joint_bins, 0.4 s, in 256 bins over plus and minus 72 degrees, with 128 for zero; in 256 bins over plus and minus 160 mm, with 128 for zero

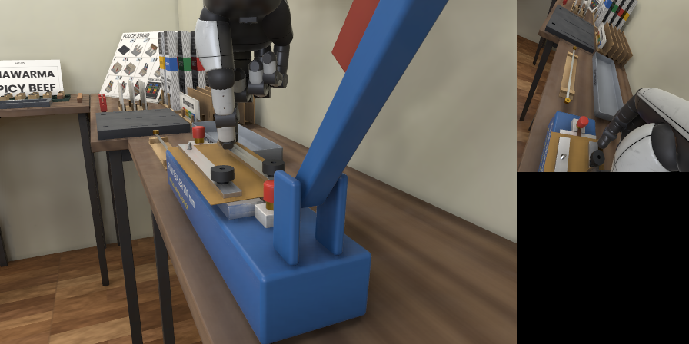R joints 18 8 87 7 99 -118, 571 -27 103, 0 0 -100, 42 91 0, 18, tips 22 40 176, 22 95 178, 9 62 101, -14 58 91, -31 56 80. Torso joints 203. Base. Camera 411 -507 205, 37 88 -31, 92 -39 0

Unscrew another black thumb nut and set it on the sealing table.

126 114 145 136 95 173 33 128 128 128 128 128 128 128 128 130 128 128 129 128 128 130 128 128 128 128
